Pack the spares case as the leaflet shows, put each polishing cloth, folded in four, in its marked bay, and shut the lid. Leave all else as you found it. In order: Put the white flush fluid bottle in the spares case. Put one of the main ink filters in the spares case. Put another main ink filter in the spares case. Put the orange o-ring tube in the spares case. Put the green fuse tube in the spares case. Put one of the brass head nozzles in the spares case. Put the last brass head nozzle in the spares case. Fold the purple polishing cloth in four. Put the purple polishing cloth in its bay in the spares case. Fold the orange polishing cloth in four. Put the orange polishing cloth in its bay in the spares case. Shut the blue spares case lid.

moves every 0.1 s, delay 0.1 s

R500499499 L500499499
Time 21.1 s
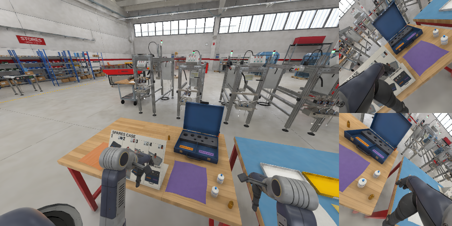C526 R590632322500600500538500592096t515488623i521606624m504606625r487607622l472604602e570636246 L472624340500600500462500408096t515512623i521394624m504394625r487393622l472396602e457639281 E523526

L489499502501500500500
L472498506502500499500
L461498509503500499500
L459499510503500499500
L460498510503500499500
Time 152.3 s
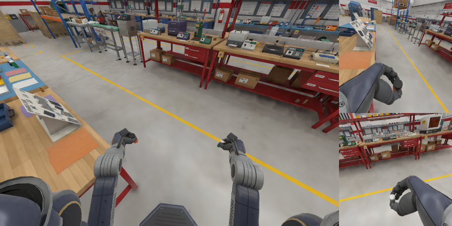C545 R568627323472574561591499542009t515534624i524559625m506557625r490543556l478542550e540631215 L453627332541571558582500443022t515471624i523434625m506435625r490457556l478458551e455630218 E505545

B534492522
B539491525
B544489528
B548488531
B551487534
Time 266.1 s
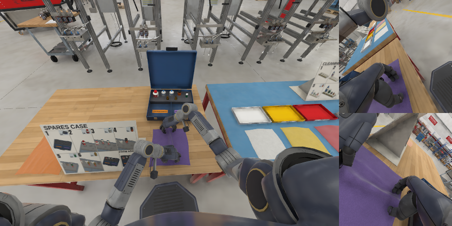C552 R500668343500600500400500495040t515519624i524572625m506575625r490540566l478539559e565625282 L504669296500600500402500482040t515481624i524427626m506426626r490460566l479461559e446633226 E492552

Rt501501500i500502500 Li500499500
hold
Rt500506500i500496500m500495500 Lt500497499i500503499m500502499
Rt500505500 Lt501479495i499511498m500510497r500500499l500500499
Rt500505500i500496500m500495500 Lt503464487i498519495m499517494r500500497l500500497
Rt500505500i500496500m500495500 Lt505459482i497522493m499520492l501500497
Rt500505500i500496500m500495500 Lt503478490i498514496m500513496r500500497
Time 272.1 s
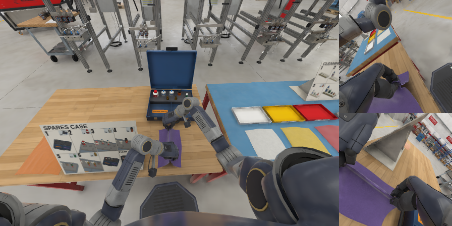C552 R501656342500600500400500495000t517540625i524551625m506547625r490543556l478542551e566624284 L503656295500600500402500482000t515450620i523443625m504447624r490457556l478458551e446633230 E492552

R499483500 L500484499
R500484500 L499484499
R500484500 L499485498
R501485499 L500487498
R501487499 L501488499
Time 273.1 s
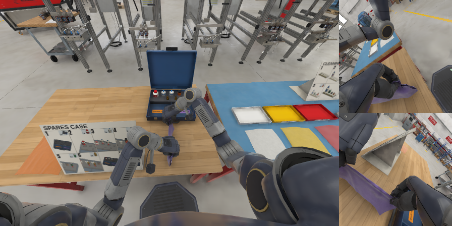C552 R501642342500600500400500496000t517540625i524551625m506547625r490543556l478542551e566621289 L503643296500600500402500482000t515450620i523443625m504447624r490457556l478458551e446633239 E492552

hold
hold
hold
hold
hold
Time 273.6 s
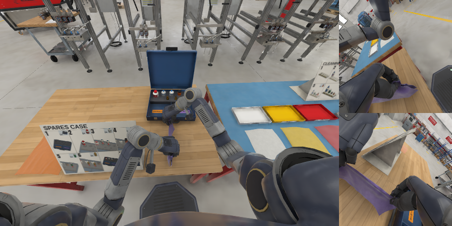C552 R501642342500600500400500495000t517540625i524551625m506547625r490543556l478542551e567621289 L503643296500600500402500482000t515450620i523443625m504447624r490457556l478458551e446633239 E492552

hold
hold
hold
hold
hold
hold
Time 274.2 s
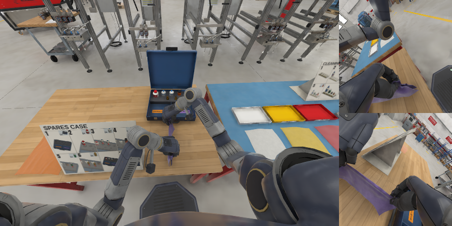C552 R501642342500600500400500495000t517540625i524551625m506547625r490543556l478542551e567621289 L503643296500600500402500482000t515450620i523443625m504447624r490457556l478458551e446633239 E492552

hold
hold
hold
hold
hold
hold
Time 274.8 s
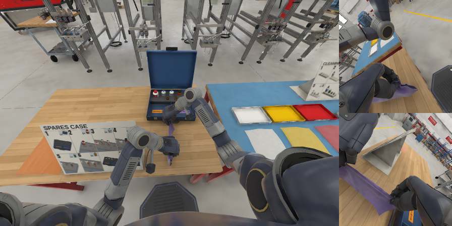C552 R501642342500600500400500495000t517540625i524551625m506547625r490543556l478542551e567621289 L503643296500600500402500482000t515450620i523443625m504447624r490457556l478458551e446633239 E492552

hold
hold
hold
hold
hold
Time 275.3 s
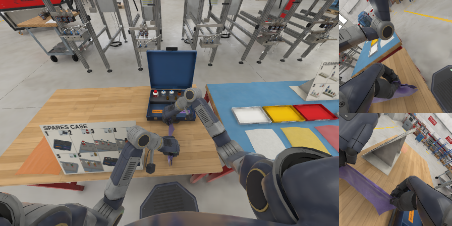C552 R501642342500600500400500495000t517540625i524551625m506547625r490543556l478542551e566621289 L503643296500600500402500482000t515450620i523443625m504447624r490457556l478458551e446633239 E492552

hold
hold
hold
hold
hold
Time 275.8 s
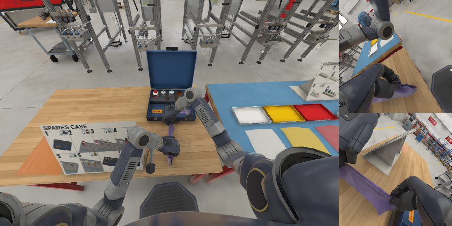C552 R501642342500600500400500495000t517540625i524551625m506547625r490543556l478542551e566621289 L503643296500600500402500482000t515450620i523443625m504447624r490457556l478458551e446633239 E492552

hold
hold
hold
hold
R502501499500500501500 L503501499
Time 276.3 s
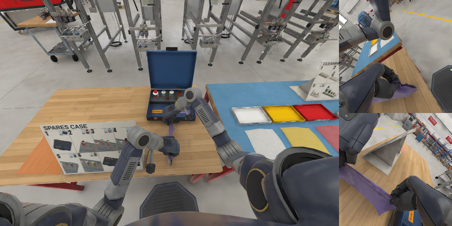C552 R501642342500600500400500495000t517540625i524551625m506547625r490543556l478542551e567621289 L503643296500600500402500482000t515450620i523443625m504447624r490457556l478458551e446633239 E492552

R505503499500500502500 L506503499500500501500
R506504499500500502500 L507505498500500503500
R507505500500500503500 L508506499500500503500
R508506500500500503500 L508506499500500503500
R508507499500500503500 L508505499500500503500
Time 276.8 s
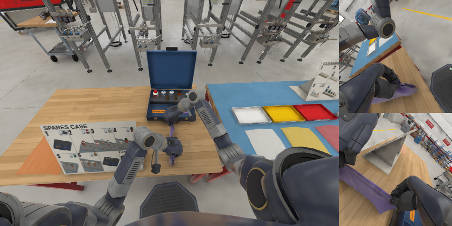C552 R504644342496600500400496495000t517540625i524551625m506547625r490543556l478542551e567622286 L507645296496600500402496482000t515450620i523443625m504447624r490457556l478458551e446633240 E492552

R509506499500500503500 L509505499500500503500
R511505499500500503500 L510507499500500503500
R512506499500500503500 L510508499500500503500
R511507499500500504500 L511508499500500503500
R511508500500500504500 L511508500500500504500
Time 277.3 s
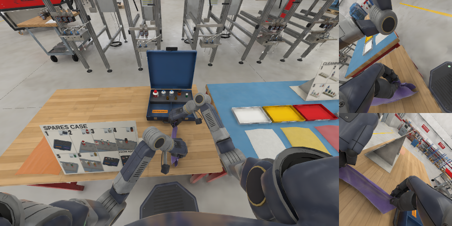C552 R509648342490599500401490496000t517540625i524551625m506547625r490543556l478542551e568624281 L512649296490599499402490482000t515450620i523443625m504447624r490457556l478458551e447633244 E492552

R511508500500500504500 L511508499500500504500
R512508500500500504500 L512507499500500504500
R512509499500500504500 L513507499500500504500
R512509499500500504500 L513508499500500503500
R512509500500500504500 L512509499500500503500
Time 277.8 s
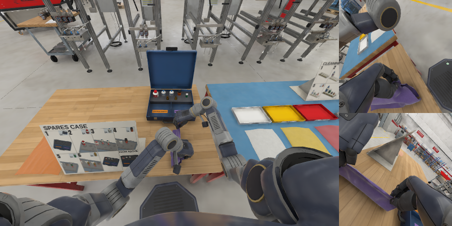C552 R516653342482598499402482496000t517540625i524551625m506547625r490543556l478542551e569626277 L518654296482598499403482482000t515450620i523443625m504447624r490457556l478458551e449632250 E492552

R512509500500500504500 L512509499500500504500
R512509499500500504500 L512509499500500504500
R512508500500500504500 L512508499501500504500
R512507500500500504500 L512508498500500504500
R512507500500500503500 L511508499500500504500
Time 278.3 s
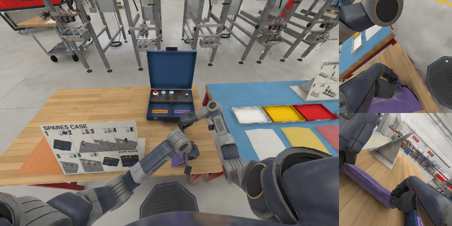C552 R522658343474596499404474496000t517540625i524551625m506547625r490543556l478542551e569627274 L525659296474597499405474482000t515450620i523443625m504447624r490457556l478458551e452630256 E492552

R512508500500500503500 L511508499500500504500
R511508500500500504500e507498501 L511508499500499503500
R511508500500500504500e507498502 L510507499500500503500
R510508500500500503500 L510507499500500503500
R508507500500500503500 L511507500500500503500
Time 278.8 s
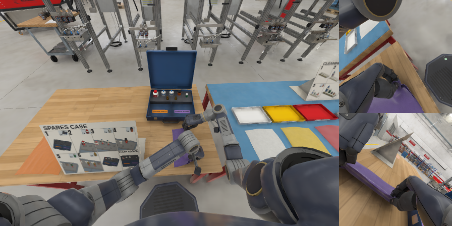C552 R529663343467594499406467496000t517540625i524551625m506547625r490543556l478542551e572627273 L531663297467594498407467482000t515450620i523443625m504447624r490457556l478458551e457628262 E492552

R508506500500500503500 L510506500500500503500
R509506500500500503500 L508505500500500503500
R508504500500499503500 L507504500500500502500
R507501500500499503500 L507503499500500502500
R506500500500500502500 L506501499500500502500
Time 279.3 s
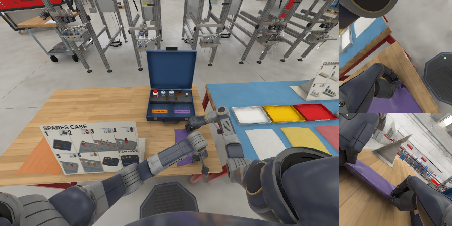C552 R533666343461592499408461495000t517540625i524551625m506547625r490543556l478542551e573626274 L536666297461592498409462482000t515450620i523443625m504447624r490457556l478458551e462625266 E492552

R505499499 L505500499500500502500
R503499499500500501500
R500499499
hold
L499500499
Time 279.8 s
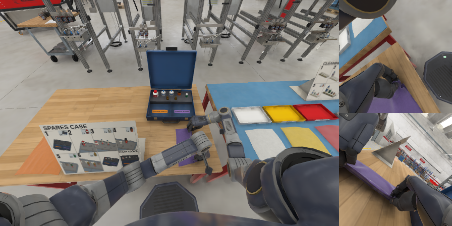C552 R535666343459591498409459496000t517540625i524551625m506547625r490543556l478542551e573626274 L538667297459591498410459482000t515449620i523443625m504447624r490457556l478458551e465624268 E492552

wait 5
Rt505545472i493478489m497480486 Lt506471481
Rt503534482i496486493m498488491r500499502l500499501 L500499499t504482490i498515493m501511493r500501502l500501501
R500498499t500510494i499501498m500503497r500498506l501498505 L500498499t501503500i499504498m502500498r500502505l501502505
Rt498495499i498510500m500513500r500499506 Lt500516504i500497500m502494501r500502505l501503506
Rt497492500i496510500m500514501r500499504l500499503 Lt499519505m501493501r500501504l501501506
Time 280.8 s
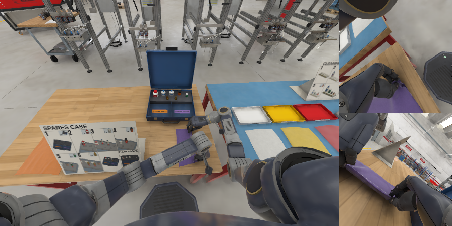C552 R535666343459591498409459496000t518540625i527551625m506548624r490542558l478541553e573626274 L538666297459591498410460482000t516450620i525442625m505446624r490458558l478459553e465623268 E492552

Rt496490501i498508500m500512502r500500502l500500502 Lt498520505i499499500m501493501
Rt499495501i500503500m500504501r500500502 Lt499507501m500497500r500500502l500500502
Rt500499500r500500502l500500502 Lt500501500r500500502l500500502
Rt500495500i500504500m500504500r500500502 Lt500502500i500495500m500496500r500500502
Rt500493500i500507500m500506500l500500502 L499499499t500506500i500492500m500493500r500500502
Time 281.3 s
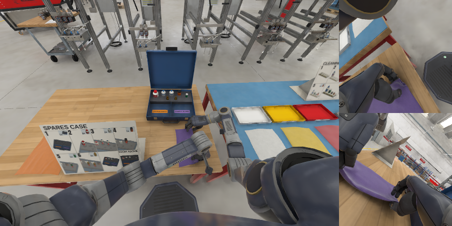C552 R535666343459591498409459496015t515532625i524562625m506562626r490541564l478540557e573626274 L538666297459591498410460482015t515469624i524440625m506438625r490459563l478461559e465623268 E492552

R499499498r500499501 L499498499
Rm500503500r500499501
Rr500499501l501499500 L499499499r500501501
Rl501499500
R500498499 L500498499
R502494500 L502494498
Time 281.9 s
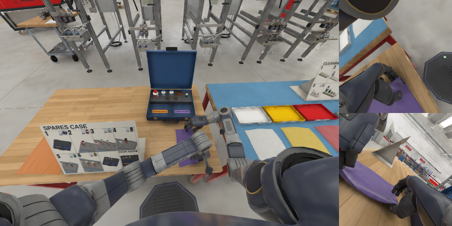C552 R535666343459591498409459496028t515525624i524569625m506568625r490540566l479539559e573626274 L538666297459591498410460482028t515475624i524432625m506432625r490460566l478461560e465623268 E492552

R504489500500500499500 L504489498501500499500
R504484499500500495500 L505483499501500495500
R504481499501500490500 L504480499500500490500
R503478498501500488500 L502479499500500488500
R500476498500500487500 L500478499501500487500
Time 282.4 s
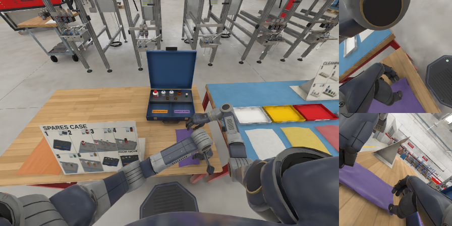C552 R537660343466594499406466495029t515525624i524569625m506568625r490540566l479539559e574626274 L540659297466594498407467482028t515475624i524432625m506432625r490460566l478461560e464624268 E492552

R496478499500500486500 L497478500501500486500
R493482499501500487500 L494481501500500488500
R495489499 L495489500500500493500
R498496499500500498500
hold
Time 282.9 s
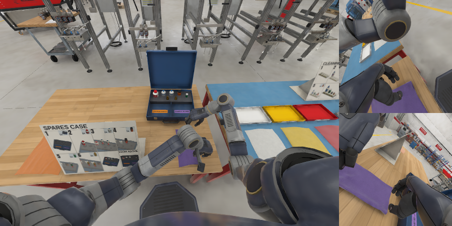C552 R537650343487599500401487496029t515525624i524569625m506569625r490540566l479539559e576624276 L540650298487599499402488482028t515475624i524432625m506432625r490460566l478461560e459627263 E492552

hold
hold
hold
R498500499 L499500498
R498500499 L499500498
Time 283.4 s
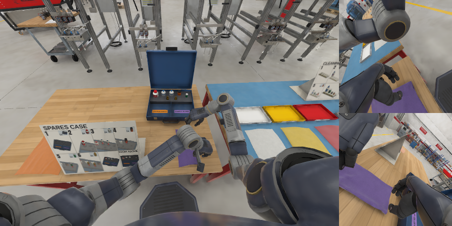C552 R537650343487599500401487496029t515525624i524569625m506568625r490540566l479539559e576624276 L540650297487599499403487482028t515475624i524432625m506432625r490460566l478461560e459627263 E492552

hold
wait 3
Re493502501
Rt500499500m500501500e488503502 Lt500501500i500499500m500499500
R499498499500502500500t500491500i500509500m500509500 L493497497500500499500t500508500i500492500m500492500
R499497499500505499500 L484494495500499498500
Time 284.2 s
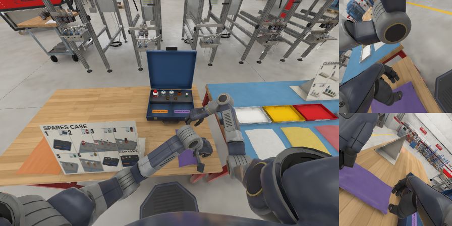C552 R537650343487599500401487495029t515525624i524569625m506569626r490540566l479539559e573625277 L540650297487599499403487482029t515475624i524431625m506431625r490460566l478461560e458627263 E492552

R498497499500508498500 L479492494500498497500
R498497498500508498500 L479492494501498497500
R499497498500508498500 L479492494501498498500
R500497498500508498500 L479492493500498498500
R499498498500508498500 L480492492500498497500
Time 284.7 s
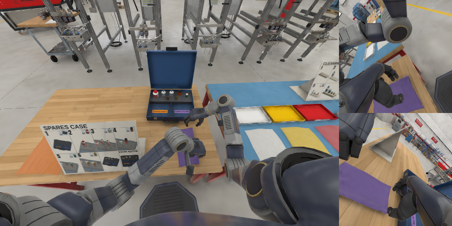C552 R537649343490599501401490508046t515516624i524578625m506577626r490540566l479539559e571627274 L530646295492600500403492478044t514483624i524424625m506424625r490460566l478461560e453630255 E492552

R498499497500508499500 L480492491500498497500
R498498497500508499500 L479492492500498498500
R499498497500508498500 L478493493500498498500
R499499497500508498500 L479494493500499498500
R499500496500508498500 L480495493500499498500
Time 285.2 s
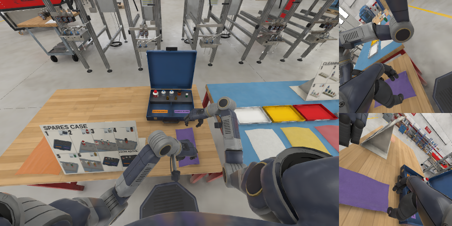C552 R537648342493600502403493524046t515516624i524578625m506577626r490540566l479539559e568629269 L519642291498600500403498474044t514483624i524424625m506424625r490460566l478461560e448633245 E492552

R499499496500508498500 L480496493500498498500
R498499496500508499500 L480497493500497499500
R498499496500509499500 L479497492500497499500
R498500496499511499500 L479497491500498499500
R498500496499513499500 L479496491500498500500
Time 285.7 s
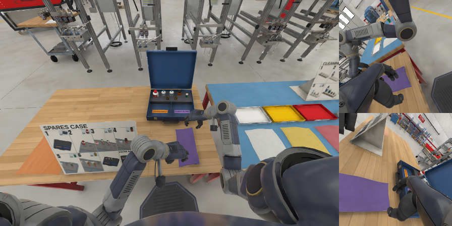C552 R536648341496600502408496539046t515516624i524578625m506577626r490540566l479539559e565631264 L508640288501600500404501471044t514483624i524424625m506424625r490460566l478461560e445633233 E492552

R497501494500513499500 L479496490500498500500
R496501492500513499500 L478497490501497500500
R496501491500513500500 L478497491501497500500
R495502490500512500500 L478497492500498499500
R494503490499512499500 L479498492500498499500
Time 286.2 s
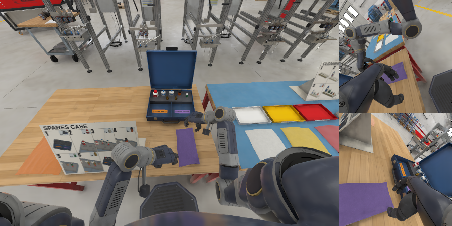C552 R535649338498600502421497561046t515516624i524578625m506577626r490540566l479539559e559633256 L497638283502600501406502466044t514483624i524424625m506424625r490460566l478461560e445632220 E492552

R493502490499513499500 L481497492500498500500
R495502490500513499500 L482496492500497500500
R496503490500513499500 L482497492
R495503491500513500500 L482498492500498500500
R495503491500512500500 L484498493500497499500
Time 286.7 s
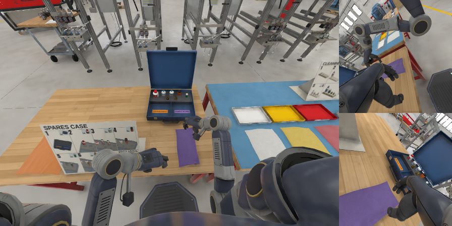C552 R532651333499600501438499579046t515516624i524578625m506577626r490540566l479539559e552633245 L486636279504600501408504462044t514483624i524424625m506424625r490460566l478461560e447629210 E492552

R497504491499512499500 L486499494500497499500
R497504491499512499500 L487499495500498500500
R497504491500511500500 L487499495500498500500
R498504491501509500500 L488499495501498500500
R498504491500509500500 L489499495501498499500
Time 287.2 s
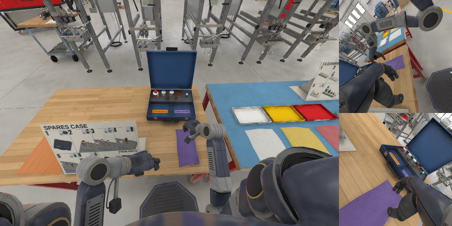C552 R530653328500600500458500591046t515516624i524578625m506577626r490540566l479539559e546632235 L478636276505600502410505458044t514483624i524424625m506424625r490460566l478461560e450626203 E492552

R498505491500509500500 L490500496
R498506491500509500500 L491500497
R497507491500509500500 L492500497500499499500
R497507492500509500500 L493500497
R498506492500509500500 L494501498
